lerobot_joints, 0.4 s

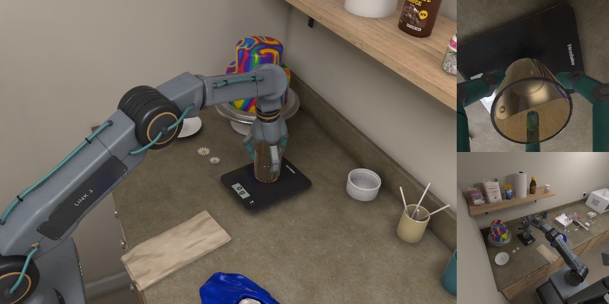R joints -15 55 47 -24 85 33, 724 179 98, 11 3 -99, 74 -67 6, 66, tips 0 -45 146, 34 19 146, -35 20 146. Torso joints 530. Camera 253 -604 844, 32 71 -62, 92 -40 1
{"j1.pos": -15.0, "j2.pos": 55.3, "j3.pos": 46.6, "j4.pos": -24.4, "j5.pos": 84.7, "j6.pos": 32.5, "grip.pos": 46, "thumb_x.pos": 0.0, "thumb_y.pos": -44.5, "thumb_z.pos": 146.4, "index_x.pos": 33.5, "index_y.pos": 19.1, "index_z.pos": 146.2, "middle_x.pos": -34.6, "middle_y.pos": 20.0, "middle_z.pos": 146.4, "t1.pos": 530.0}

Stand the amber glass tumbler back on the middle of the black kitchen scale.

{"j1.pos": -15.3, "j2.pos": 58.4, "j3.pos": 43.1, "j4.pos": -24.5, "j5.pos": 84.8, "j6.pos": 32.7, "grip.pos": 36, "thumb_x.pos": 0.0, "thumb_y.pos": -31.4, "thumb_z.pos": 144.3, "index_x.pos": 17.9, "index_y.pos": 10.5, "index_z.pos": 141.7, "middle_x.pos": -17.7, "middle_y.pos": 9.7, "middle_z.pos": 141.4, "t1.pos": 530.1}
